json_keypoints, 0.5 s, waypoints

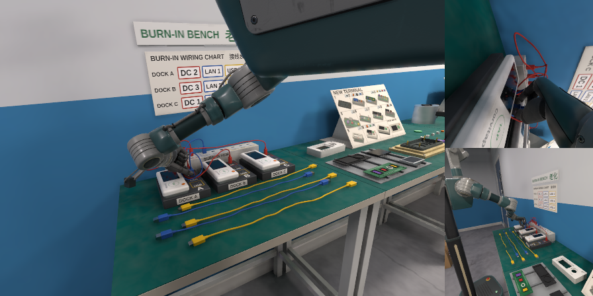R 561 -141 57, -15 -69 -71, 92 -35 14, 0, tips 12 36 125, 16 58 126, 7 45 63, -10 43 56, -22 42 51. Base. Camera -6 211 345, 70 -64 -31, -69 -72 -7
{"arm": {"points": [579.6, -58.6, 141.8, 551.7, -137.5, 55.2, 570.5, -144.7, 58.1], "thumb": [12.4, 35.9, 124.9], "index": [15.7, 57.8, 126.3], "middle": [6.7, 44.8, 63.0], "ring": [-9.9, 42.7, 56.4], "little": [-22.0, 41.7, 51.1]}, "base": [0.0, 0.0, 0.000]}

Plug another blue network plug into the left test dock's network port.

{"arm": {"points": [575.3, -68.3, 148.0, 550.0, -139.7, 54.4, 568.8, -147.2, 57.2], "thumb": [16.4, 54.0, 119.0], "index": [18.7, 40.5, 119.4], "middle": [6.7, 44.7, 62.8], "ring": [-10.0, 43.0, 56.5], "little": [-21.7, 41.8, 51.0]}}
